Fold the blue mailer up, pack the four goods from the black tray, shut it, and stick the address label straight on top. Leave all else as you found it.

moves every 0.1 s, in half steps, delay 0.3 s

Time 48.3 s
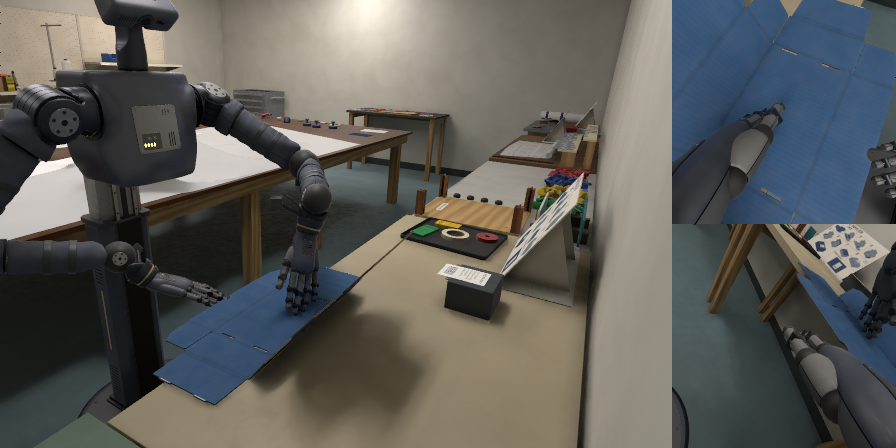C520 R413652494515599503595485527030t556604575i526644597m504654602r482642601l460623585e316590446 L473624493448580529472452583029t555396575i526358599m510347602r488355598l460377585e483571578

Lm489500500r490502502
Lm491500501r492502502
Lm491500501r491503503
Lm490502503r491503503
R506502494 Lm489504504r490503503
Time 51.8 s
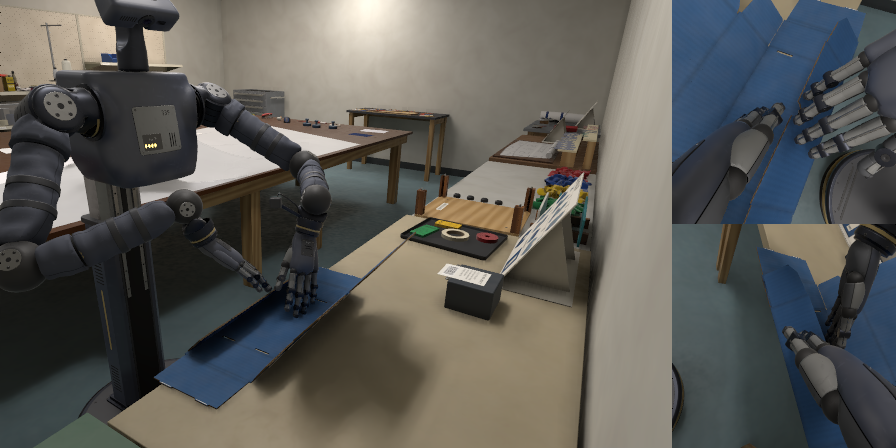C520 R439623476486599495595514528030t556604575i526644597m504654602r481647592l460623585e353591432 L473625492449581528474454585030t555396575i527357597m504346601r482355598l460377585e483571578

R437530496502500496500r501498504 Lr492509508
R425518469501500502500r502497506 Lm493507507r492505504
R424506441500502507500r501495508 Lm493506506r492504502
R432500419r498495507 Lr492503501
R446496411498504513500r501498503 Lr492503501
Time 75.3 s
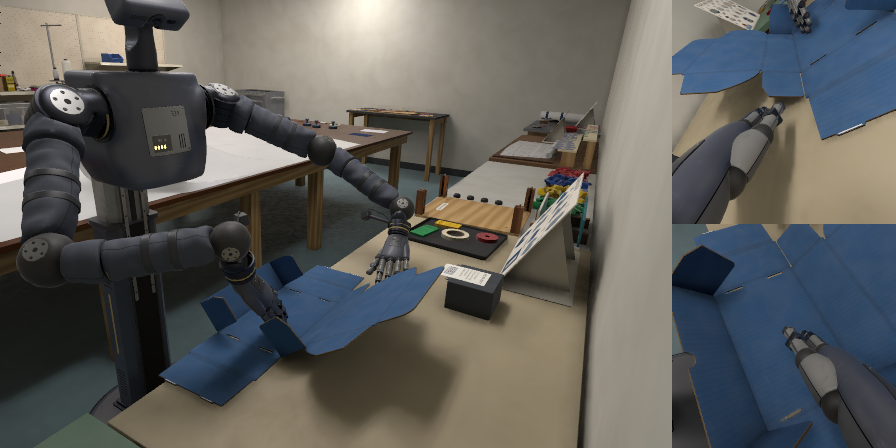C520 R455624454449581529586546522029t556604575i527643597m507652604r481644598l460623585e382582423 L542638520497599487525513596028t555396575i527357597m504350606r482355597l460377585e495560587

Rm487495504r500497500 L468484486520484497500
Rm486495504r500498499 L467472504524478497500
Rr500498500 L465468512527476498500i500499499
Rm486494505r500499501 L463468513531476500500e518418515
Rm486494505r500501502 L465470507532478502500i500499498
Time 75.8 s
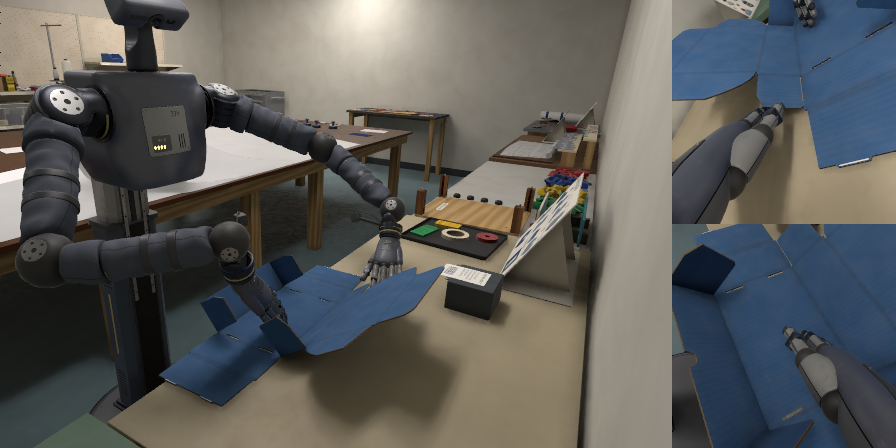C520 R455625454449581529586547522029t556604575i527643597m507653602r482645595l460623585e382583423 L535637515499600497515503599028t555396575i527357597m504350606r482355597l460377585e497553594

Rm486494506r500500503 L464468503530476503500
Rm485493506 L461468501531476505500i501499498
Rm485494506 L457466498531474505500i501500500
Rr500498503 L454464493529474506500
Rm485494505 L450462484526472508500i501501501
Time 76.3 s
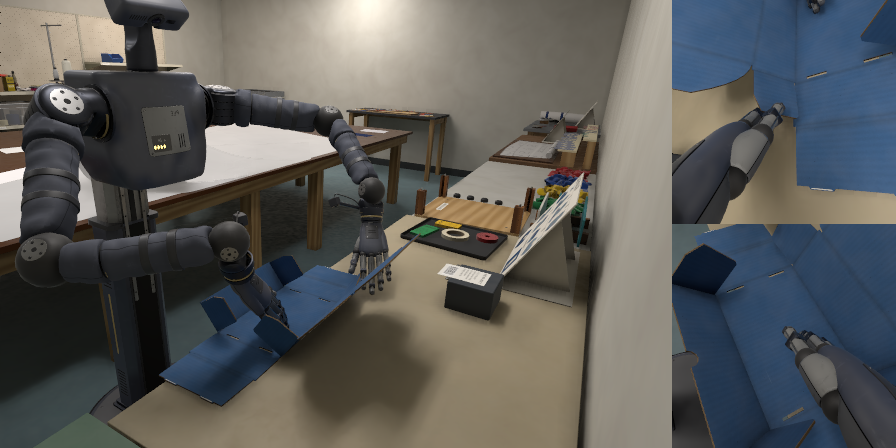C520 R455625455449581529586547522030t556604575i527643597m506654602r483645596l460623585e382583423 L524628520498597524493476597029t555396575i526356596m504350606r482355597l460377585e501534594

Rm485492506 L450462476524470509500i502501501e505458455
Rr500498503 L454464470522468510500
R493534497m484494504 L457466460518468510500
L454476439511474507500
L450492418505484504500
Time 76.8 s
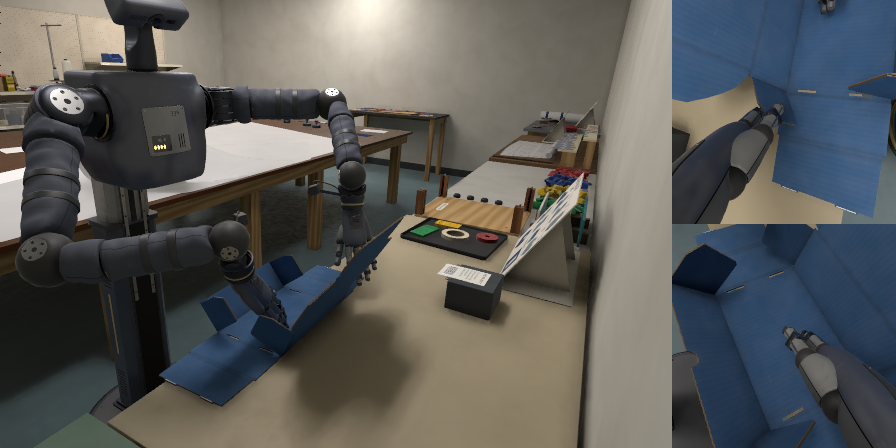C520 R455624455449581528586547522029t556604575i527643597m505653602r482645597l460623585e382583423 L511618519486589543473455585028t555396575i526357597m504350606r482355597l460377585e502524587

L462520406497492499500i501499499e498512419
L477544409491498496500e494520421
Rr501499502 L486546431488494496500e495524445
L494536459490488495500i500499499m501495493
L500522481493490497500i499500500m501495493
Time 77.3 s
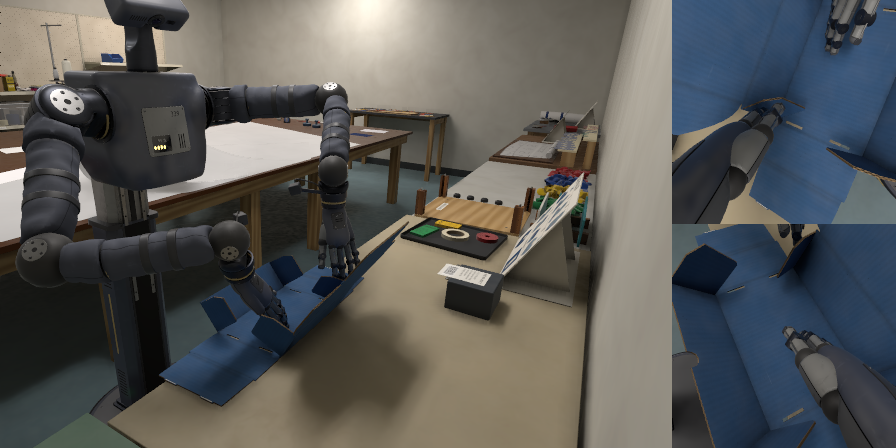C520 R455624455449581528586546522030t556604575i527643597m505653602r482645597l460623585e382582423 L497614501475585545458448574027t555396575i527357597m503351608r482355597l460377585e501523565

Rm484494505r500497504 Lm501495493
Rm484494505r501496504 Lm501495493
Rr501495505 L507502500501502502500m501496493
Rr501495505 L513490513505510504500m501496492
Rm483495503r500500499 L518476529509518506500
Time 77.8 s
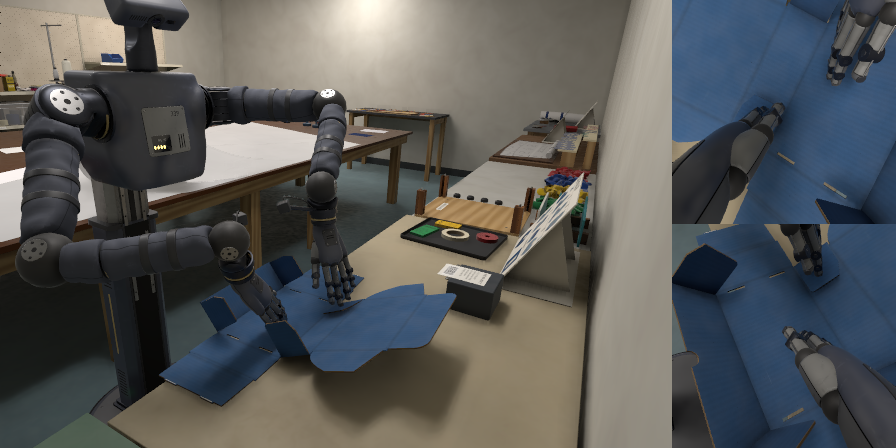C520 R455624455449581528586546522030t556604575i527643597m505653602r482645597l460623585e382583423 L494620493475589538451454574028t555396575i527357597m504349606r482355597l460377585e501525561

Rr500501498 L530462550511514507500m500500497
Rr500502497 L541454564514508508500m500496494
Rm483495502r500501497 L547456562510502505500m499499499
Rr500501497 L548464553505498504500m499500502e500476549
Rr500501497 L545476536502496503500m499501503
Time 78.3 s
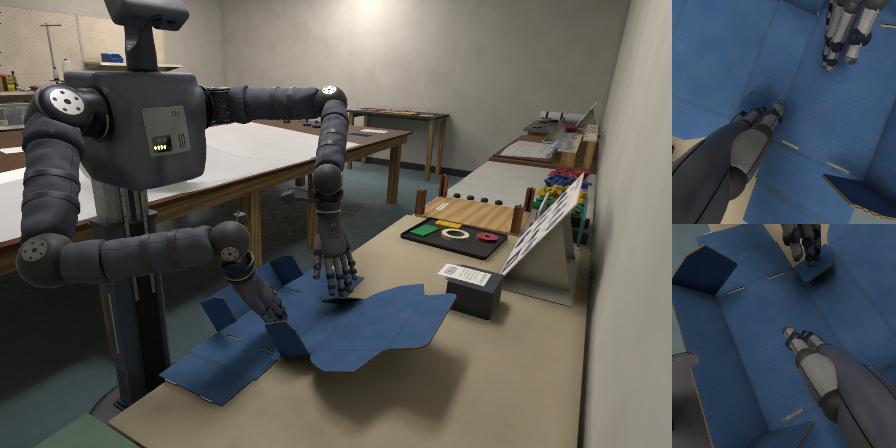C520 R455624455449581528586546522029t556604575i527643597m505653603r483643600l460623585e382583423 L498613501476585546460448576030t555396575i527357597m505346598r482355597l460377585e502521570

Rm483494504r500501496 L539484521501494502500m500502503
Rr500501495 L524494509m500502503
Rr499501495 Lm500502503
Rr499501498
Rr500503499 L507506496
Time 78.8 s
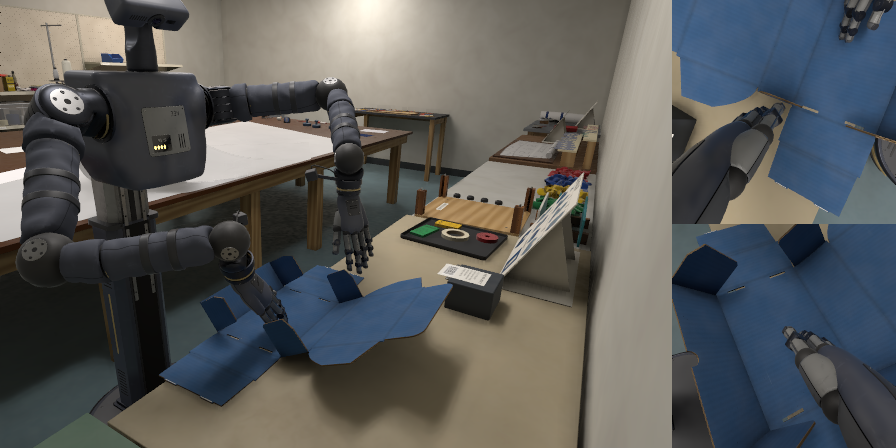C520 R455624455449581528586546522029t556604575i527643597m504653601r483645597l460623585e382583423 L508604513473584548459445573030t555396575i527357597m504345600r482355597l460377585e502518580

Rr500502500
Rm484493506r500499503
Rr500497504 L510506497
hold
Rm484494505
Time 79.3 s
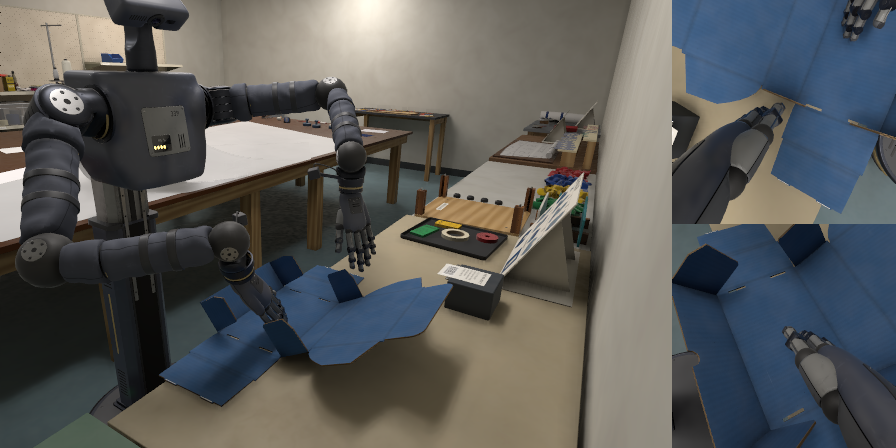C520 R455625455449581528586546523030t556604575i527643597m504653601r482648593l460623585e382583423 L508604513473583548459445573030t555396575i527357597m504347602r482355597l460377585e502518580

Rr500498502
hold
Rm484495503r500498502
Rr500498503 Le501512506
Le503532512
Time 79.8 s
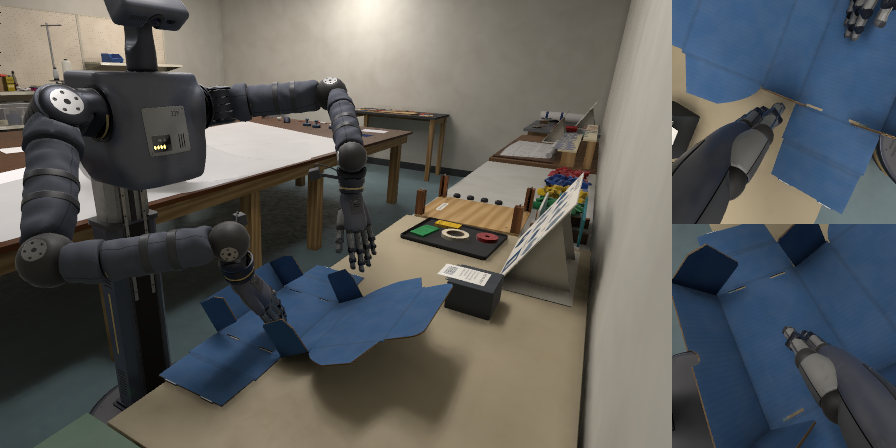C520 R455624455449581528586546523030t556604575i527643597m504654602r482646596l460623585e382583423 L508605513473583548459445573030t555396575i527357597m504347602r482355597l460377585e502518579

Le503550517
Rm484494504 Le503558520
Re528500511 Le499558517
Le497560514
Rm485494504 Le495560510
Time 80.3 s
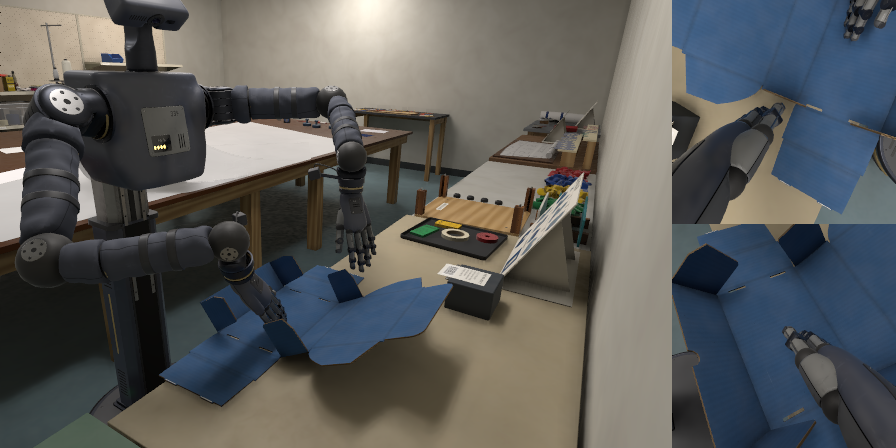C520 R455624455449581528586546523030t556604575i527643597m504654602r482646597l460623585e382583423 L508604513473584548459445573030t555396575i527357597m504347602r482355597l460377585e502524582

Le494554509
Le491556505
Rm485494505 Le489558502
Rm485493506 Le487558498
Le485558495
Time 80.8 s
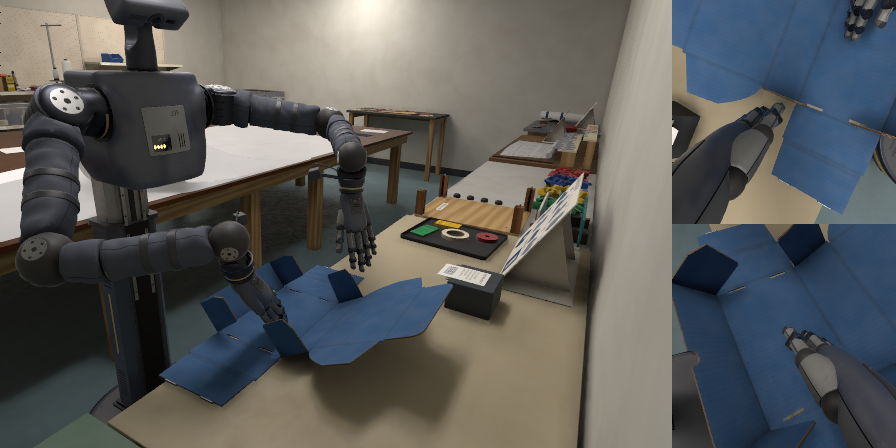C520 R455625455449581528586546522030t556604575i527643597m504653602r482645597l460623585e382583423 L508604513473584548459445573030t555396575i527357597m504347602r482355597l460377585e501542586

Rm485494505 Le483558492
Le482556490
Rr500498501 Le480554486
Rm485494504 Le485538490
Rr500498502
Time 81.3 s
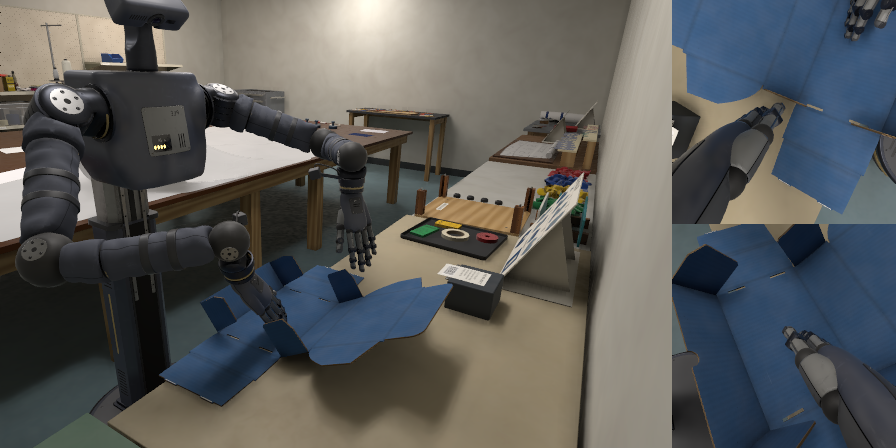C520 R455624455449581528586546522030t556604575i527643597m504653602r482645597l460623585e382583423 L508605513473584548459445573030t555396575i527357597m504347602r482355597l460377585e497555586

hold
L507504496
Rr500497503
L504506500500500500500
L485510518495500496500
Rr499497504 L460516543487502494500
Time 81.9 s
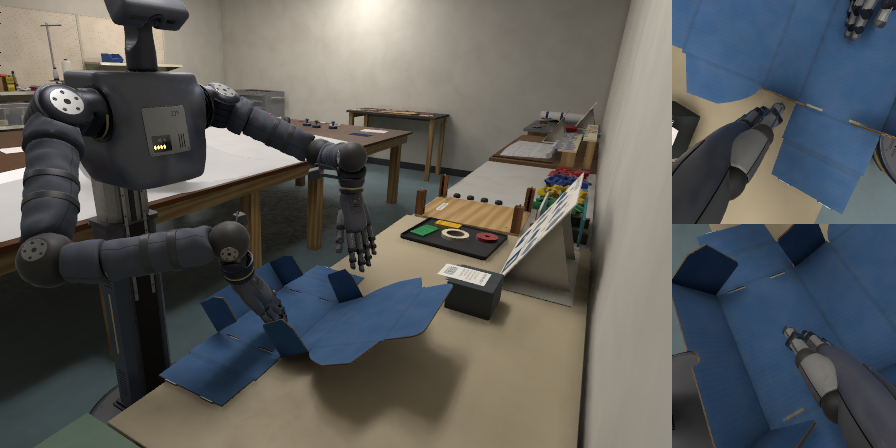C520 R455624455449581528586546522030t556604575i527643597m504653602r483645597l460623585e382583423 L508605513473584548459445573030t555396575i527357597m504347602r482355597l460377585e495563584

Rr499497504 L442522563481502493500
L433528574479502489500
Rr499498503 L432532577479502489500
L431534575478502490500
Rr499499501 L433538574478502490500
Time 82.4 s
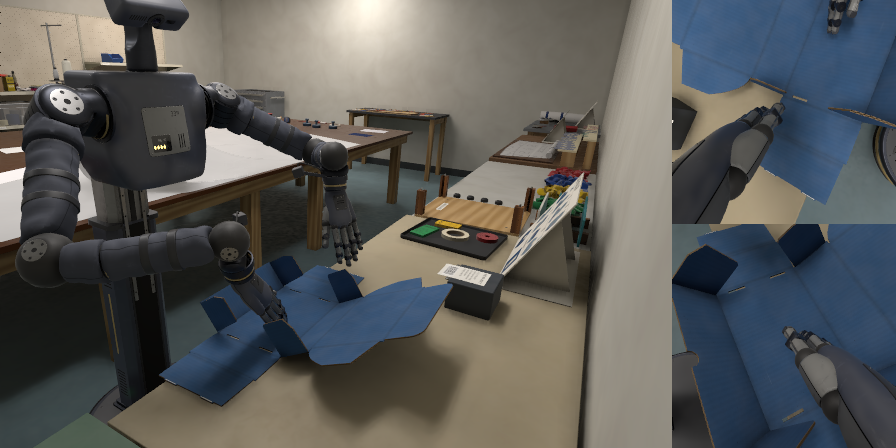C520 R455624455449581528586546522029t556604575i527643597m504653602r483645598l460623585e382583423 L499608523479590539457456579030t555396575i527357597m504347602r482355597l460377585e491565599

Rr499495505 L433542574478502490500
L436548572478502490500
Rr499497502 L439554570478502490500
Rr499499501 L447564563480502491500
Rr499498501 L455572553483502492500
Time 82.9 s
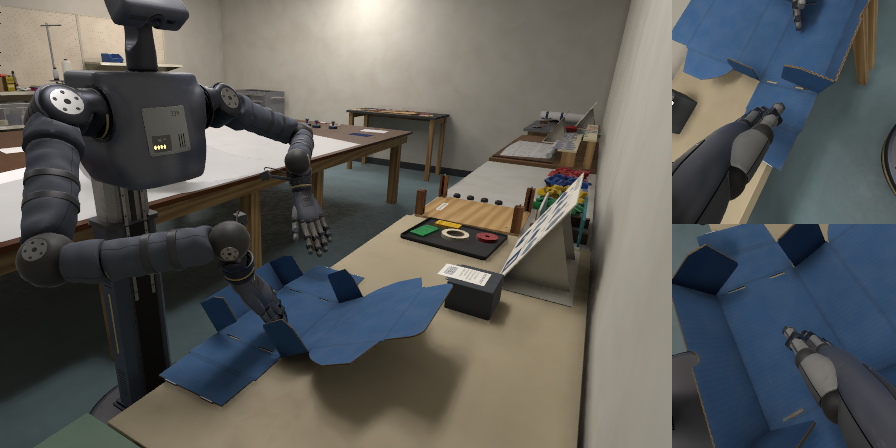C520 R455624455449581528586546522029t556604575i527643597m504653602r483645598l460623585e382583423 L478619546492598517455481587030t555396575i527357597m504347602r482355597l460377585e471551638

L468580536487502494500
Rm486495505 L485588518492502498500
Rr499499502 L512578500
L533558485
L548530475
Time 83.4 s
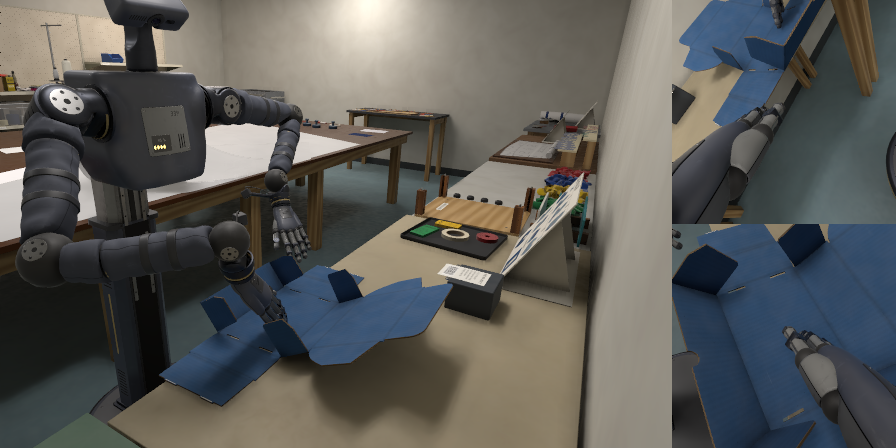C520 R455624455449581528586546522030t556604575i527643597m504653602r483645597l460623585e382583423 L466636558499600503455497589030t555396575i527357597m504347602r482355597l460377585e465542646

Rm486494505r498497503 L557508470
Rm486495503r498497503 L553480479500504500500
Rm486494504 L541454494500508500500
Rm486496502 L538440505503516501500
Rm486495504r497497503 L541440506505526501500
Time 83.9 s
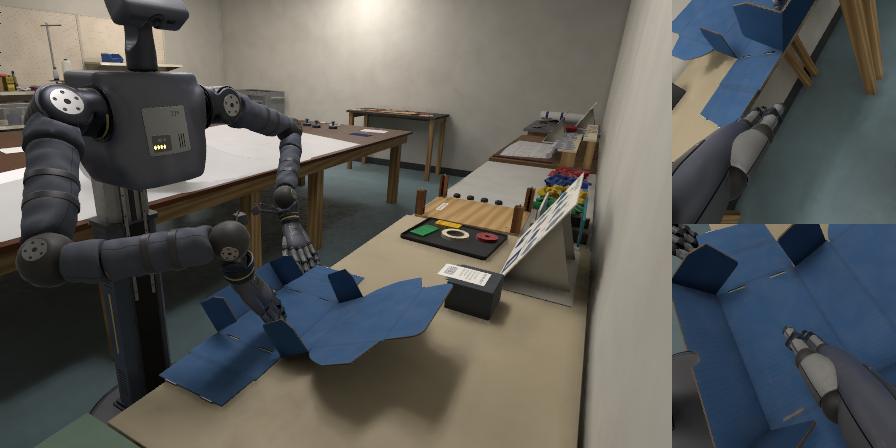C520 R455624455449581528586546522030t556604575i527643597m504653602r483645597l460623585e382583423 L476644554498600502457497590030t555396575i527357597m504347602r483356598l460377585e466552642

L545446501508532502500
L545454494509534504500
Rm486495504r497497504 L546458486507536503500m499498498
Rm487495504 L546458479504538502500
Rm487495504r497496505 L548456475502538503500
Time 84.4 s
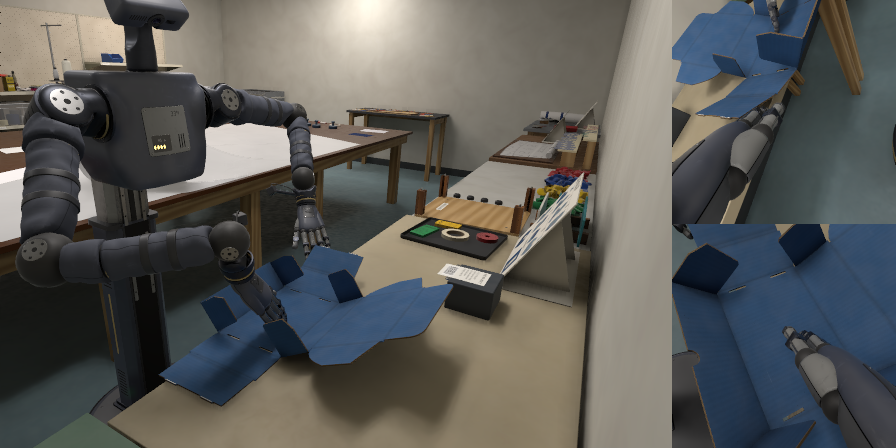C520 R455625455449581528586546522030t556604575i527643597m504654601r483646596l460623585e382583423 L486629555499600508479492597029t555396575i527357597m505348603r482355598l460377585e469540643

Rr497496504 L549458473502538503500m499499498
Rm487494505r497497503 L547462466501538502500m500500499
Rr497496504 L547466458498538501500i499498498m500501500
Rm488493506r497495506 L543468448497536502500
Rm488492506r497494506 L540468438495534503500e541532445
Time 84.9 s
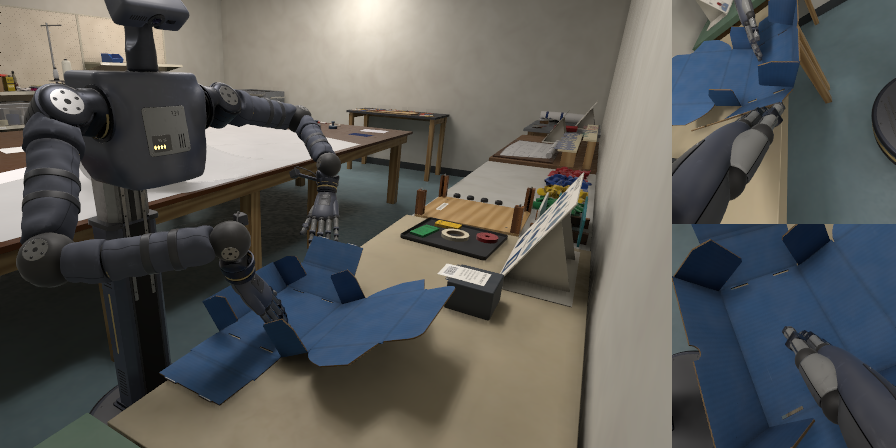C520 R455625455449581528586547522031t556604575i527643597m503655600r482646596l460623585e382583423 L497617550501599510515490598029t555396575i527358598m504346601r482355598l460377585e475544637

Rm488491507 L530474430493528504500m500499499e541528440
Rr497495505 L519480423492522502500m500498499
Rm488493506r497494506 L505490420495516503500m500498499
Rm489494506 L492498418497512502500
L485502429
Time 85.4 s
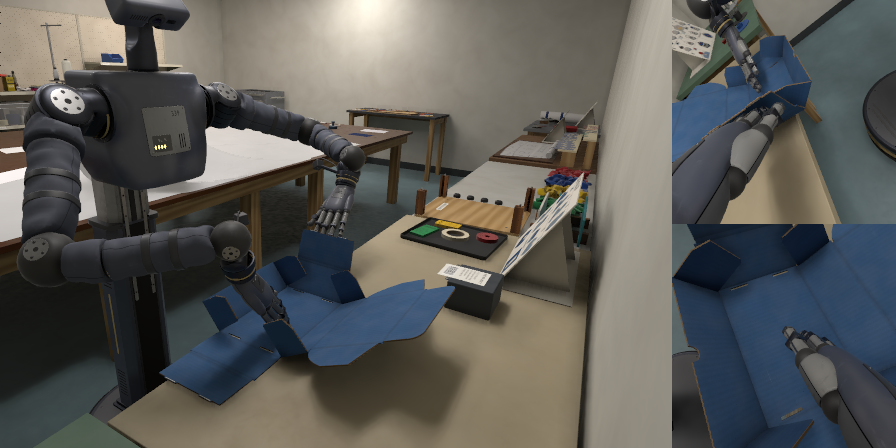C520 R455625455449581528586546522030t556604575i527643597m504654600r483645597l460623585e382583423 L504609535502600504541495591029t555396575i527356597m505348603r482355598l460377585e483551626

Rm489493507 L486504446500502500500
Rm489491508 L494504466
Rr497494507 L501504486
Rm489491509 L509504511500498500500m499498498
Rm490491509 L516508537500494500500
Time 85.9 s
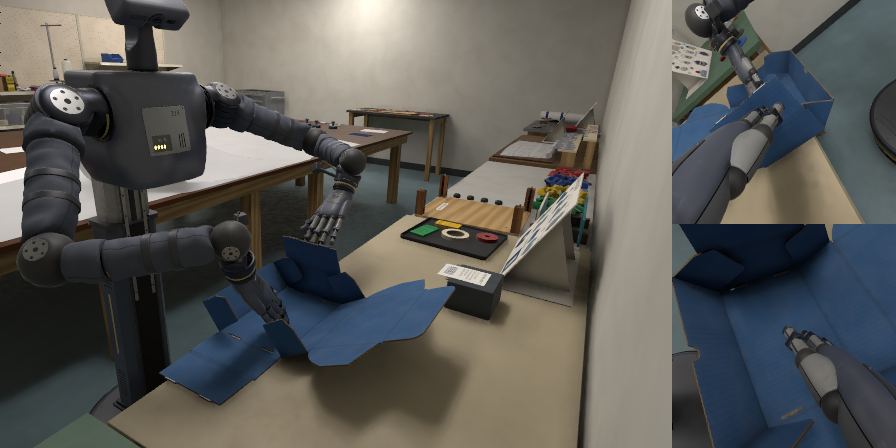C520 R455625455449581528586546522030t556604575i527643597m504654600r483645597l460623585e382583423 L501608518501600502548498588030t555396575i527356597m505347603r482355598l460377585e489558610

L519510559501490502500
Rr496495505 L519512570501490502500m500501501
L518516576500490500500m500502502
L515518578500490500500
Rm490490509 L511520580501490502500m500499498
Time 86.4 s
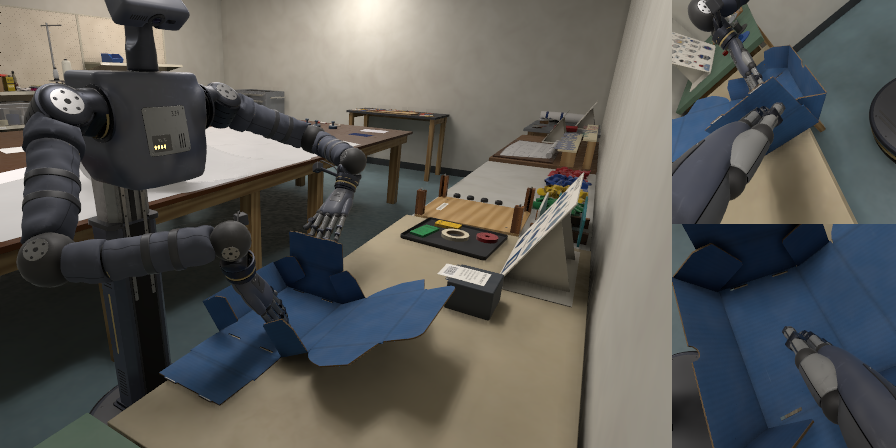C520 R455625455449581528586546522030t556604575i527643597m504654601r483645598l460623585e382583423 L503609529501600502543498590030t555396575i527356597m504346602r482355598l460377585e485555620

L505522581501490502500m500499498
L480508571504486500500
Rm491490509 L450488556509480499500
L433462536512478497500
L429440522515480498500
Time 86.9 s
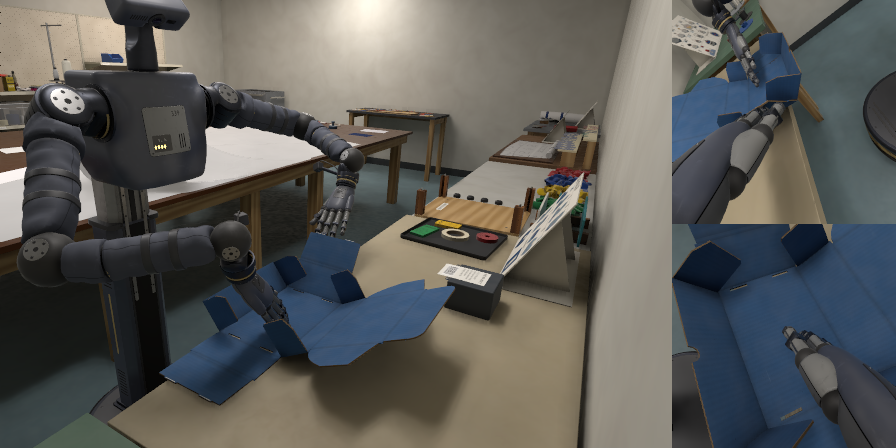C520 R456624455449581528586546522030t556604575i527643597m504653602r483645598l460623585e382583423 L503613551501600503533497594030t555396575i527356597m504347602r482355598l460377585e475545636

L438440510515484498500
L454452502513488499500
Rm491490510 L476472498507492500500
hold
Rr495495504 L505500497501500502500
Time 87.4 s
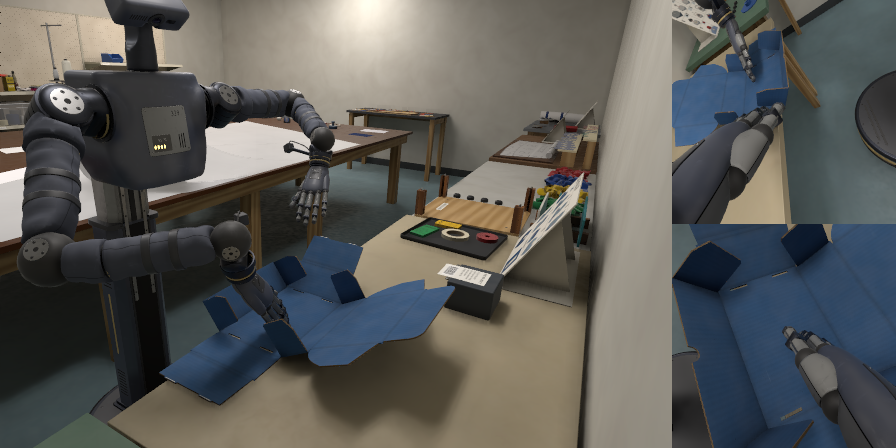C520 R455625455449581528586546522030t556604575i527643597m504654601r483645598l460623585e382583423 L485599558503599515516485598030t555396575i527356597m504347602r482355598l460377585e466529646

Rm492490510
Rm492490509
Rm492491509r495494505 Lt506503501i499503503m501501501
Rr495495505 Lt521524514i498511511m500509508r501503503l500501501
Rm492490509 Lt519553533i496525521m500520516r502512511l503504505
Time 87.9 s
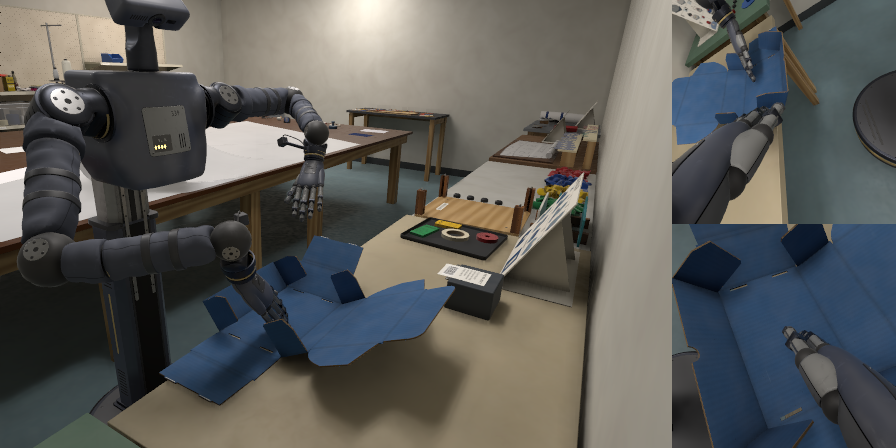C520 R456625455449581528586546522030t556604575i527643597m504654602r483645597l460623585e382583423 L484597558503599516515484598030t555396575i527356597m504347602r482355598l460377585e466528646

Rm492492508r495496504 Lt492579544i495533523m500534519r504524518l506507508
Rr495495505 Lt447589535i497524515m500530514r504529518l509513513
Rm492491508 Lt447564517i498514507m500525507r502519510l509515512
Rm492492508 Lt462530502r501514506l505510508
Rr495495506 Lt485514497i500502501l502505503
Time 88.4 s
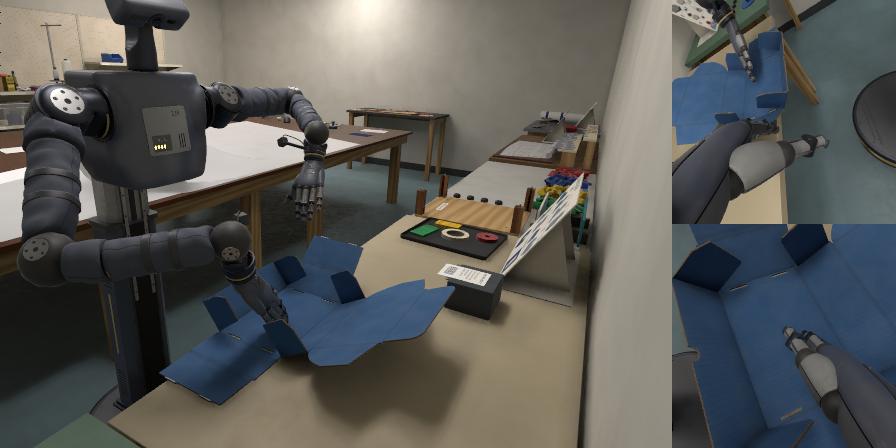C520 R455625455449581528586546522030t556604575i527643597m504654602r483645597l460623585e382583423 L484597558503599516515484598077t556477623i521389622m504381623r486379616l466384594e466528646

Rm493490509 L504502495t492506498l501500500
Rm493492507r495494507 L510488478501492502500
Rm493491508 L518468452502482503500
Rm493489509r494495505 L522456428502474503500
Rm493489510 L520456413502468503500l500501501e560564445
